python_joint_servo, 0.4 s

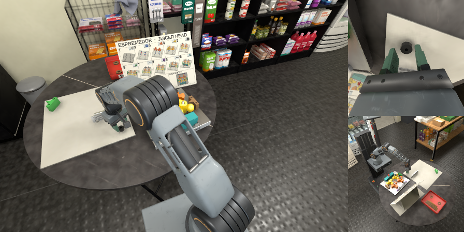R joints -23 44 81 0 54 -9, 558 209 50, 0 0 -100, -53 85 0, 40. Torso joints 379. Base. Head -20 49. Camera 13 140 665, 62 -23 -75, -34 -94 0
arm.servo_j([-0.399, 0.772, 1.416, -0.002, 0.951, -0.163])
arm.gripper.move(0.040)
torso.move(0.379)
base.move(0.000, 0.000, 0.000)
head.move(-0.350, 0.850)

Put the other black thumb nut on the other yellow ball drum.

arm.servo_j([-0.398, 0.791, 1.412, -0.003, 0.936, -0.173])
arm.gripper.move(0.043)
